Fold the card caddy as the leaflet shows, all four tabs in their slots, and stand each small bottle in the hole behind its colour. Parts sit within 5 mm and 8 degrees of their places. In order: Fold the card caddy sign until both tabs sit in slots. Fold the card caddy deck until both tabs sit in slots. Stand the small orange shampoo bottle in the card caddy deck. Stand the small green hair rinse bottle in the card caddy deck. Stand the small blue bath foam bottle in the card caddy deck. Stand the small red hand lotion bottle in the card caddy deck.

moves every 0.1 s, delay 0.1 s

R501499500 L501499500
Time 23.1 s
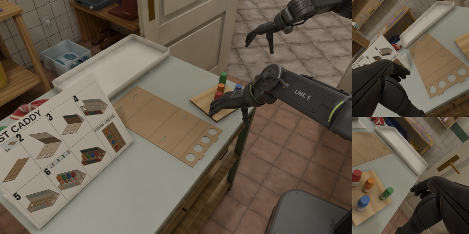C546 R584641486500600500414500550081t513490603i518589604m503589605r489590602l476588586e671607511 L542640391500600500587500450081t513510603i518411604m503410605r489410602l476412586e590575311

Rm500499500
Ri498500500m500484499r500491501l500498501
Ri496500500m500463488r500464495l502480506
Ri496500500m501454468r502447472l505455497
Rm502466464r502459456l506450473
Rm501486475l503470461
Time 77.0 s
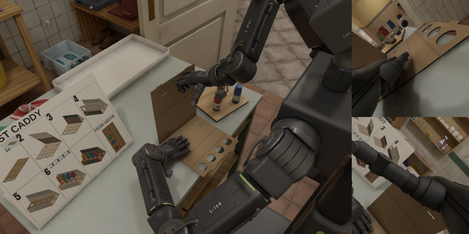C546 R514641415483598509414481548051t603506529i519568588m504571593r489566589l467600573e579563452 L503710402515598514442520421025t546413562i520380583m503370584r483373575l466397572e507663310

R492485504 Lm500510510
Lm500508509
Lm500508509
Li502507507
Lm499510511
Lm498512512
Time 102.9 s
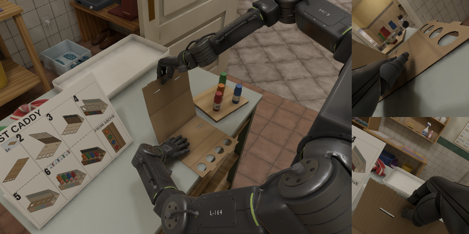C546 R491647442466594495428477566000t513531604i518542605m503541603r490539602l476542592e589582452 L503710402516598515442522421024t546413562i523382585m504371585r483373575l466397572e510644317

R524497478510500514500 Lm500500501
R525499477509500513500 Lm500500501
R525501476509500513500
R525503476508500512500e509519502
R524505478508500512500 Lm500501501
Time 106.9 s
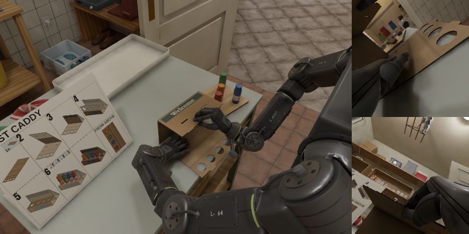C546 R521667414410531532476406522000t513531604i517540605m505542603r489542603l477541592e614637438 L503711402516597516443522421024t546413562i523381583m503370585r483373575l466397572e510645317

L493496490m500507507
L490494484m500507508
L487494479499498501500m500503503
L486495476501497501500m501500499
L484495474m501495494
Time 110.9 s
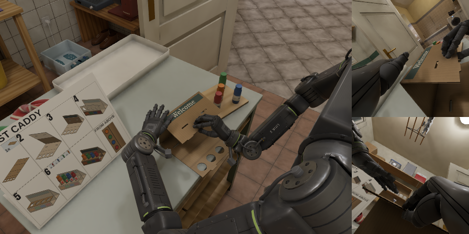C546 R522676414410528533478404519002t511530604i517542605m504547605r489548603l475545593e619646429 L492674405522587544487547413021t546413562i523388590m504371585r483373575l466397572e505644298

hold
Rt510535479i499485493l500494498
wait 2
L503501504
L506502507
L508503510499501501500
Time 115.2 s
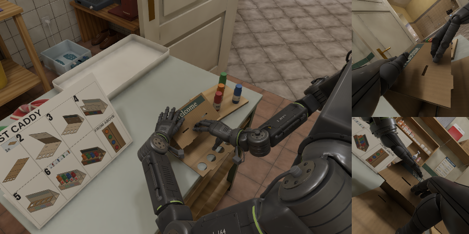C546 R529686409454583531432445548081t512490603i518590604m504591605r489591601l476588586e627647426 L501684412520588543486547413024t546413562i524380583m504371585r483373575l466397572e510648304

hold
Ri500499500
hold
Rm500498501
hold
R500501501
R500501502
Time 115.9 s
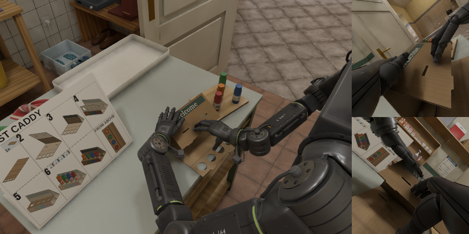C546 R530686409455584531431446548081t512489603i518589604m503590605r490590602l476588586e627647426 L502684412521588543486547413024t546413562i524381583m504371585r483373575l466397572e510648304

hold
Rm500498500
hold
hold
hold
Rm500499500
hold
hold
hold
hold
hold
Rm499500500
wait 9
Rm500500501
hold
hold
hold
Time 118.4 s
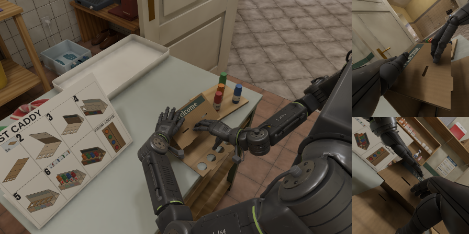C546 R530687410455584531431446548081t512489603i518589604m503589606r490590602l476588586e627647426 L502684412521588543486546413024t546413562i524381583m504371585r483373575l466397572e510648304

Rm500500499
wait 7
Rm501500501
hold
hold
hold
hold
hold
hold
Rm499500500
hold
hold
hold
hold
hold
Rm500500499
hold
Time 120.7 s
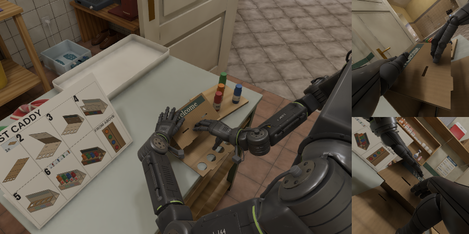C546 R530687410455584531431446548081t512489603i518589604m503590606r490590602l476588586e627647426 L502684412521588543486546413024t546413562i524381583m504371585r483373575l466397572e510648304

hold
hold
hold
Rm500499501
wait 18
R500502500499501499500 L502502499
R499504501499501498500 L503502499498501500500
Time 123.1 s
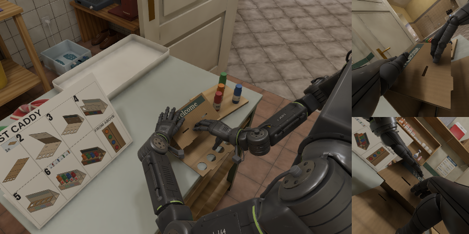C546 R530687410455584531431446548081t512489603i518589604m503590605r490590602l476588586e627647426 L502684412521588543486546413024t546413562i524381583m504371585r483373575l466397572e510648304

R499506501498501497500 L503503498
R499506501497501496500 L503503498
R500506501496501495500 L504503498
R499506501496501495500 L504503497
R498507502496501494500 L504503497
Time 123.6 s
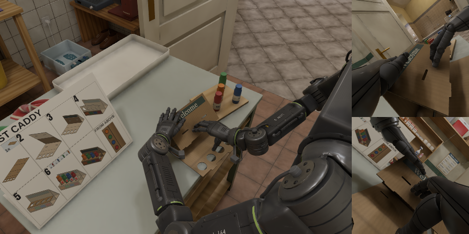C546 R529689410459586529430450551081t512489603i518589604m504590605r490590602l476588586e626647426 L502684412521588543485546413024t546413562i524381583m504371585r483373575l466397572e510648304

R497508502495501494500 L504503496
R497508502495501493500 L504503496
R497507502495501493500 L505503496
R496506502495500493500 L504503496m500501501
R496505503495500494500 L504504496m501501502
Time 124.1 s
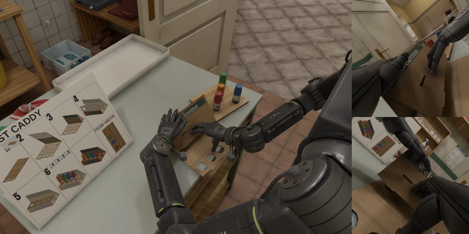C546 R528692411467591524427459554081t512489603i518589604m503590605r490590602l476588586e624647426 L504685410521588543485546412023t546413562i524383586m503371585r483373575l466397571e511648302

R495504503495500494500 L504503496m501502502
R496504504495501494500 L504503496i498503503m501503503
R495503504496501494500 L504503497m501504505
R496503503496501495500 L504503497m500504504
R496502503497501496500m500501500 L503503497
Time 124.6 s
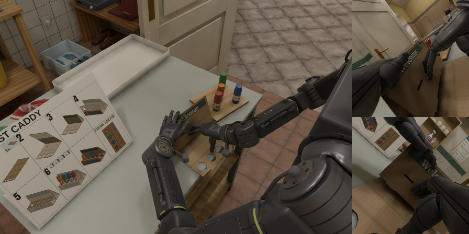C546 R527694412475595519424469557081t512489603i518589604m503589605r490590602l476588586e621647427 L505686409521588542485546412022t546413562i524385588m504371585r483373575l466397571e511649301

R497501502497500496500 L503503497m500504504
hold
Lm501500500
R501500500500500500500i500501500 Lm502498498
R501500500 Lm502496496
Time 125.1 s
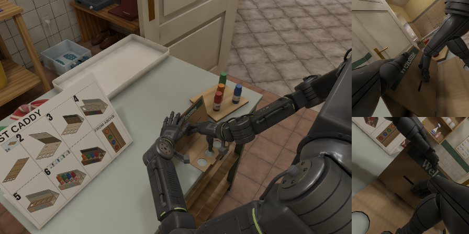C546 R526694413480597515423475559081t512489603i518588604m503588606r490590602l476588586e619647428 L506686409521588542485545412020t546413562i523387589m503373588r483373575l466397571e511649300

Rm501502499 Lm503496496
Lm503498497
Ri500501499 Lm502501501
Rm500502500 Lm500499499
Lm498496494
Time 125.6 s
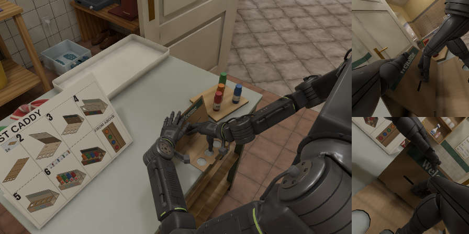C546 R526694413479597516423474559081t512489603i518588604m504589605r490590602l476588586e619647427 L506686408521588542485545412022t546413562i523387590m506369583r483373575l466397571e511649300

Lm496496493
Ri500500501 Lm496496493
Lm499500499
Lm501502502
Lm502502503
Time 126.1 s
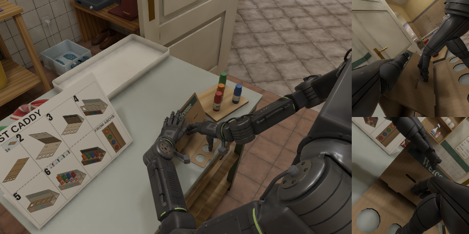C546 R526694413479597516423474559081t512489603i518590604m504591605r490590602l476588586e619647427 L506686408521588542485545412024t546413562i523387590m501366579r483373575l466397571e511649300

hold
Rm499500500 Lm501499499
Lm500500499
Lm500501500
Lm500502502
hold
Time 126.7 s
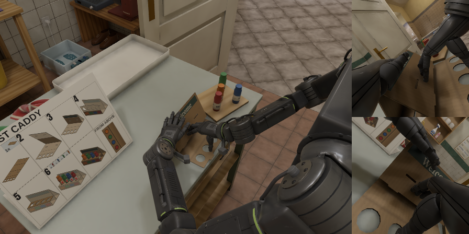C546 R526694413479597516423474559081t512489603i518589604m503590605r490590602l476588586e619647427 L506686408521589542485545412022t546413562i523387590m503370584r483373575l466397571e511649300

Rm500499500
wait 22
Ri501499500
hold
hold
Ri500499500
Ri500498500
Ri500497501
Ri500501500m501501500
Ri500503500
hold
hold
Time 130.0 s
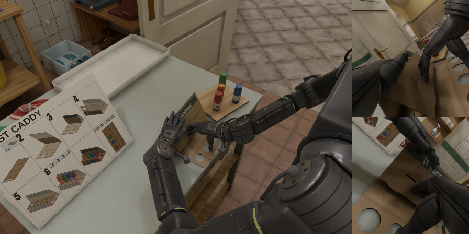C546 R526694413479597516423474559081t512489603i518588605m504590605r490590602l476588586e620647427 L506686408521588542485545412021t546413562i523387590m504371585r483373575l466397571e511649300

R500499499i499502499
hold
Rt500507501i500498500m500498500r500497500l500498501
R500499500500499501500t500512501i500493500m500492500r500491500l501494503
R499499501501498501500t500515501i500490500m500488500r500487500l501492504
R498499503502497503500t500513500i500491499m500488500r500488500l500494503
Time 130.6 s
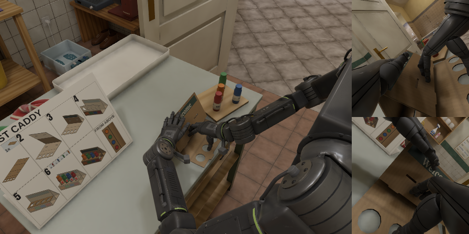C546 R526694413479596516423474558071t513499604i517581606m504584605r490583602l477584588e619647427 L506686408521588542485545412021t546413562i523387590m504371585r483373575l466397571e511649300

R496498504504497505500t500511500i500490500m500488500r500487500l500493503
R495498505505497507500t500506500i500494500m500489500r500493500l500490502
R495499505506497509500t500504500i500495500m500495500r500495500l500490501
R495500506508498512500t500501500i500499500r500496500
R496502505511498515500t500507500i500498500m500499500
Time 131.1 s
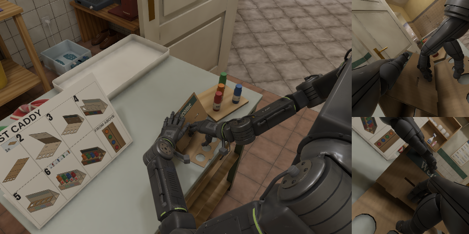C546 R523694415470593520423464553044t513511604i517567605m504569605r490569602l477569592e621646428 L506686408521588542485545412021t546413562i523387590m504371585r483373575l466397571e511649300

R497503503511497516500t501515498i500495500m500497500
R499504501510496515500t501520496i500491499m500494499
R500504501509497515500t500494500i501502500m500499500e505504494
R501505501509497515500 L501501499
R501505501509497514500i501508501
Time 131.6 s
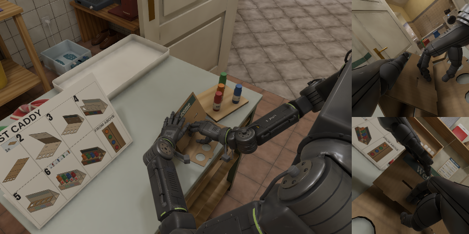C546 R522695417451582531431442544030t513521603i518562605m504565605r490566602l477569591e624648425 L506686408521589542485545412021t546413562i523387590m504371585r483373575l466397571e511649300

R501506500508497513500 L501502499
R501505499506497510500i500504500 Lr500499498
R501504500504497507500 Lr500498497
L500501500
L500501500r499498496
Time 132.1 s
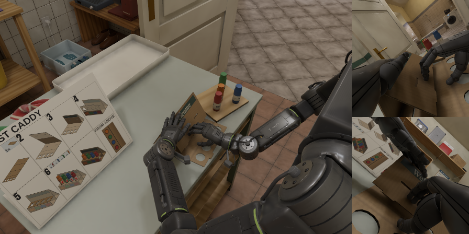C546 R522696417438570536440429535040t513515604i518568605m504566605r490566602l477569591e625650423 L506687408521588542485545412021t546413562i523387590m504371585r483372573l466396571e512649300

Rt499496501i499501500
hold
Rt499495501i499500500
Rt499494501 L500501500500500500500
Rt500493501
Ri500499500
R499502501t499492500
R499504501t499491500
R499505501i501499501
R499506501t499490500
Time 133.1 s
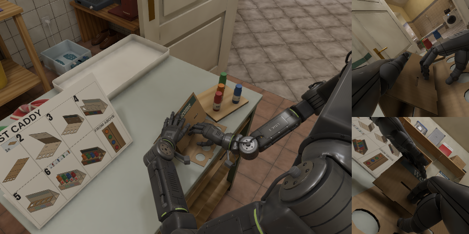C546 R522696417437569535440428535039t513515604i517567605m504566605r490566602l477569591e625650423 L506687408520589542485545412021t546413562i523387590m504371585r482372573l466396571e512649300

R499507501
Rt499488501i500499500 L500500500
Rt499486501
hold
Rt500483501i500499499
Rt500482500
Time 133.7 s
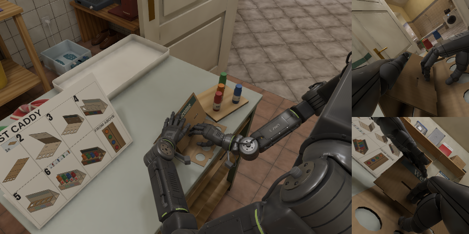C546 R522696416437569535440428535036t512518604i518566606m504566605r490566602l477569591e625650422 L506687408520589542485545412021t546413562i523387590m504371585r482372573l466396571e512649300

Rt500480500i500500499m500501500r500501500l500501500
R496504503498500496500t500473499i500507500m500507500r500507500l500506500
R494503505495500491500t500465496i500515500m500513500r500512500l500508500
R490502507492500485500t501458494i500518500m500518500r500513500l500512497
R487503508490500482500t501457491i500517499m500512500r500510500 L499500501
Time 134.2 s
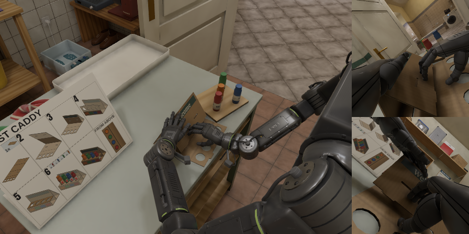C546 R522696417439572534438431536045t513515604i518572605m504573605r490573602l477575591e624649423 L506687408520589542485545412021t546413562i523387590m504371585r482372572l466396571e512649300

R486506509489500480500t501458489i500512498m500505500
R485508508489500479500t501459487e479490515 L498501501
R488511506490499481500t501462486i500503498m500499500 L498501501
R493512504491499484500t501465486m500498500
R498513501494499488500t500489498i500501500m500499500
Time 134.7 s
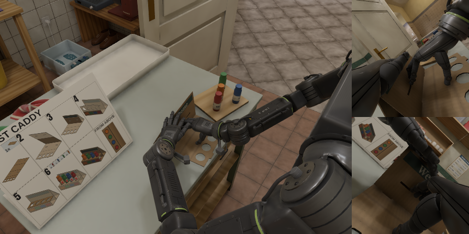C546 R516695420460589523423454544074t513499605i518588605m504584605r490583602l477583588e618645429 L506687408520588542485545412021t546413562i523387590m504371585r482371572l466396570e511649300

R501512500496500493500t500507501i500497501m500498500
Rt501519501i500493502m500496500
Rt501524499i500489502m500495500
Rt502520499
Rt501492499i500506498m500503500
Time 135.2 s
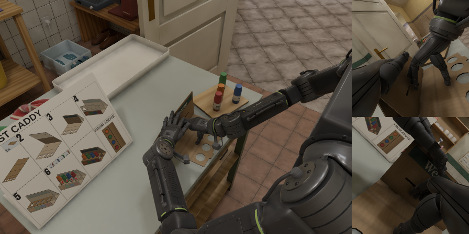C546 R516697419470594516418467547062t512504606i517578607m504579605r490583602l477583588e615644431 L506686408520589542485545412021t546413562i523387590m504371585r482371572l465396570e511649300

Rt500478498i500507498
Rt500472497
Rt500470496m500504500
Rt500468494i500502499m500505499
Rt500467493i500503499m500506499
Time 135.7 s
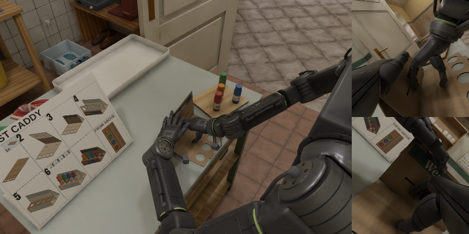C546 R515697420469594517419465547055t513512606i517581606m504579606r490583602l477583588e615644431 L505687409520588542485545412021t546413562i523387590m504371585r482371572l466395570e511649300

Rt500464490i500505499m500509499r500502500l500502499
Rt502461486i500508499m499515499r500506500l500505497
Rt501460484i500508498m499516498
Rt501462482i500510497m500515498r500504500
Rt501469483
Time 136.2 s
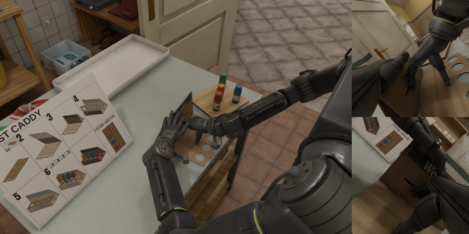C546 R515696420469594516419465547079t513495605i517586605m503586606r490588602l477586587e615644431 L505686408520588542485545412021t546413562i523387590m504371585r482371572l465395570e511649300

Rt501485490m500510498l499502499
Rt500498499
R498502502t499502502i500502499l499502499
Rt499505504
R497502502t499508505i500501499m499506498 L502502499
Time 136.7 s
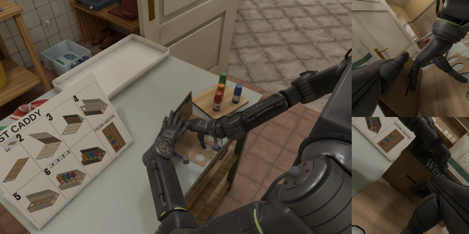C546 R516698420470594517419465547081t514472594i518591603m503592605r490590602l476588586e616644431 L505686408520588542485545412021t546413562i523387590m504371585r482371572l465395569e511649300

R497502502t499511506
R497502502t499512506i501500500
Rt499515506 L501502500
Rt499517507i501499500m500506498
Rt500519507i500498500
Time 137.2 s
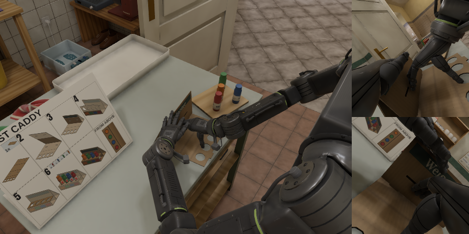C546 R516697420471594516418467547081t512478598i518591603m503591605r490590602l476588586e615644431 L505686408520588542485545412021t546413562i523387590m504371585r482371572l465395569e511649300

Rt500520507i499499501m500505499
Rt500523508
Rt501524508m499504500
Rt500513505i501505498m500505499r499506498
Rt501498499m500507498
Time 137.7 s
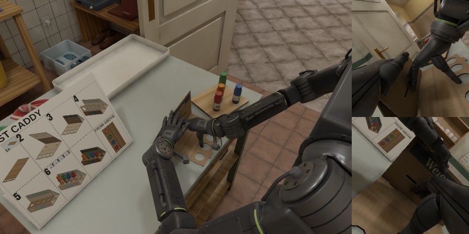C546 R516697420471594516418467547081t511481600i518590604m503593605r490590602l476588586e615644431 L505686408520588542485545412021t546413562i523387590m504371585r482371572l465395569e511649300

Rm500509497
Ri500504498m500512496
Ri500507497m499515495r500502499
R500503501i500508496m499516494r500502499
hold
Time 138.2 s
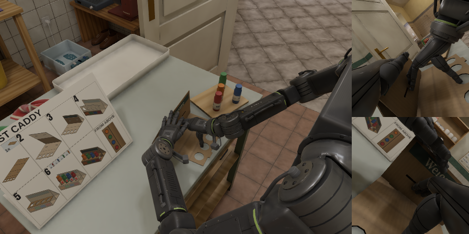C546 R515697420471594516418467547081t511478598i518595602m504596604r489596600l476588586e615644431 L505686408520588542485546412021t546413562i523387590m504371585r482371572l464395569e511649300

Ri500507496m498514493r500499500
Ri499505497m498513494r500499500
Ri499503498m498511495
Ri500502499m499508497
Rm499506498
Ri501502499m500505500
R500503501501500501500i501500500m500503501
Ri502499501m500501501
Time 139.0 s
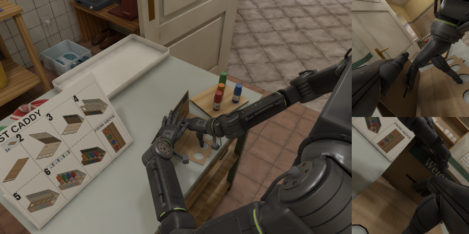C546 R515697420470594516418466547081t512478598i518597601m503598603r489596600l476588586e615644431 L505686408520588542485546412021t546413562i523387590m504371585r482371572l464395569e511649300

R500504501i501497501m501500500
R500503501500500500500t500501501i500497502m500499499
R501503500499499498500i499499500m500499498
R501501500498499496500i499502499m500500498
R501500501497499494500m500502498
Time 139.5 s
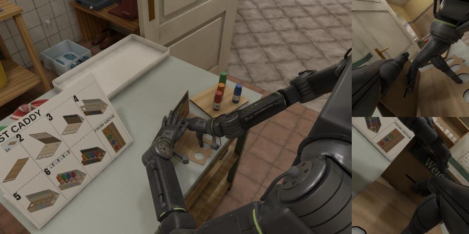C546 R515698420471594516418467547081t512478598i519593602m504595604r489596600l476588586e615644431 L505686408520588542485546412021t546413562i523387590m504371585r482371572l464395569e511649300

R501498501496499492500m500502500
R501497501495499491500
R501497501495498491500i499502499m499500502
R501497500495498492500m499500502
R501498500496499493500i499501500m499501502
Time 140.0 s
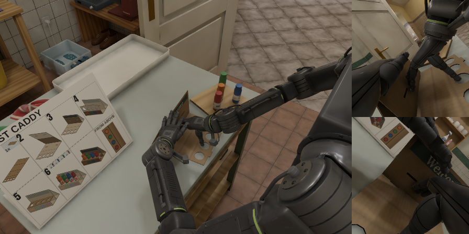C546 R516697421480597511415477547081t512480599i518594602m504595604r489596600l476588586e613641433 L505686408520588542485546412021t546413562i523387590m504371585r482371572l464395569e511649300

R501498499i499500500m499503500
Rm500504498
R501499499i501501499m500506496
Rm501506495
Rm502507495
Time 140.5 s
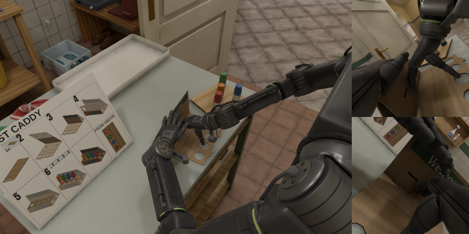C546 R516697420486599507413484547081t512479599i517593602m503595605r489596600l476588586e611640435 L505686409520588542485546412021t546413562i523387590m504371585r482371572l464395569e511649300

Rt500503501
R500499500500499500500t501511505m502507498
Rt502517505m502505500
Rt502515504m501502502
Rm501500502
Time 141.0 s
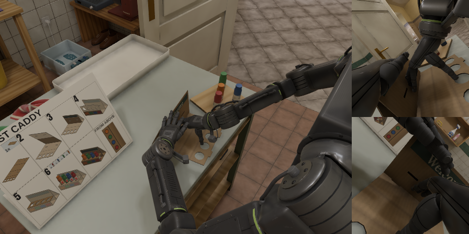C546 R516697420486599507413484547081t513489603i518592603m504597603r489596600l476588586e611640435 L505686409520588542485546412021t546413562i523387590m504371585r482371572l464395569e511649300

Rm500500502
hold
Rm498502499
Rm498503497
Rm497506495
Rm498506495
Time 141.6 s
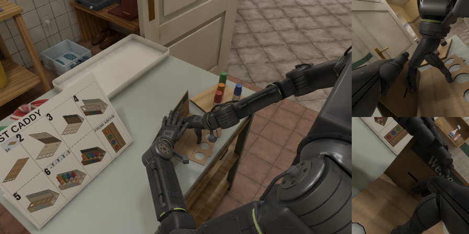C546 R516697420486599507413484546081t514498605i518592603m503595605r489596600l476588586e611640435 L505686409520588542485546412021t546413562i523387590m504371585r482371572l464395569e511649300

Rm499506495
Rm501507497
Rm503507499
Rm504502502
Rm505499503
R499501500501500501500m505498503
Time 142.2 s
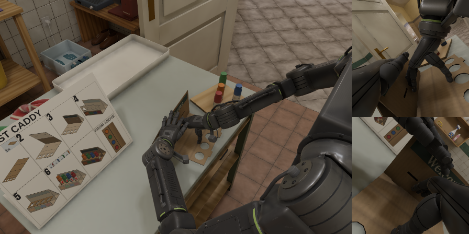C546 R516697420486599507413484547081t514498605i518592603m504596604r489596600l476588586e611640435 L505686409520588542485546412021t546413562i523387590m504371585r482371572l464395569e511649300

R500502500501500502500m502500502 L503501499
R500502500502500503500m498502500
R501502500502500503500m494504497
R500502501502500503500m491506495 L502501499
R500502501501500503500m491506495
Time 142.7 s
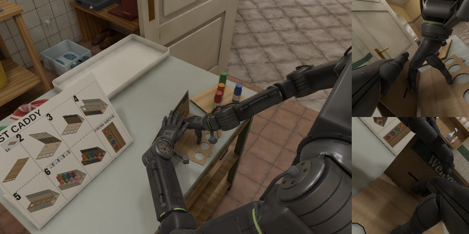C546 R516698421483598509413481546081t514498605i518593603m504594605r489596600l476588586e612641434 L505686408520588542485546412021t546413562i523387590m504371585r482371572l464395569e511649300

Rm494506495
Rm499509495
Rt500501500m504511496
Rt500502500m509509498
R500500500t500503500m510505500
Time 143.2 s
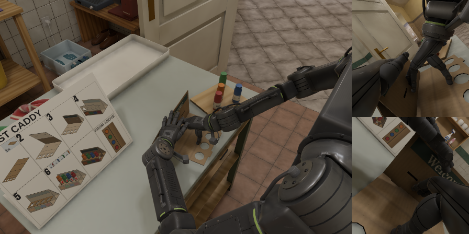C546 R516698421481598509414479546081t515499605i518593603m500595602r488596600l476588586e613641434 L505686408520588542485545412021t546413562i523387590m504371585r482371572l464395569e511649300

Rm510502501
Rt500501500i501507497m506507499r500505498
Rt500498500m500513496
Rt500496499m495516493
Rt499493499i500506496m490514493r499505498
